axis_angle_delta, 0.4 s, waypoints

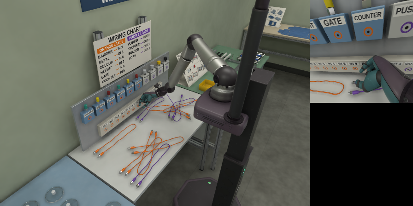R 603 23 108, 14 69 -71, 98 -18 2, 13, tips 15 27 124, 15 67 126, 7 44 74, -10 41 66, -21 39 60. Base. Camera -253 1022 1055, 49 -66 -58, -80 -59 0

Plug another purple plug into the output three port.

position: 1.2 1.2 -4.4; rotation: 0.35 -0.07 -0.93 9.1; gripper: 1.3; thumb: -0.1 0.0 0.0; index: 0.0 0.0 0.0; middle: 0.0 0.0 0.0; little: 0.0 0.0 -0.1
base: 0.0 0.0 0.0
